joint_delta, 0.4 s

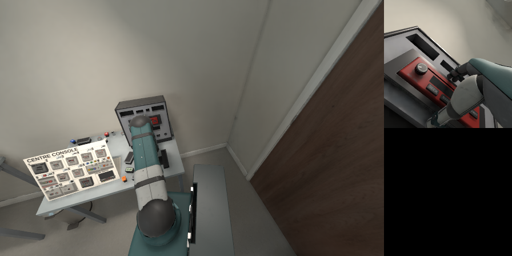R joints 66 70 95 -98 0, 349 -623 238, 39 -89 -24, 9 -22 97, 94, tips 15 -8 124, 21 100 126, 4 102 125. Torso joints 707. Base. Head -86 45. Camera -55 92 902, 4 -71 -70, -100 -6 0

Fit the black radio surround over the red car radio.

R497476555470499499t500501500i500500500m500499501 B500500500 E501500
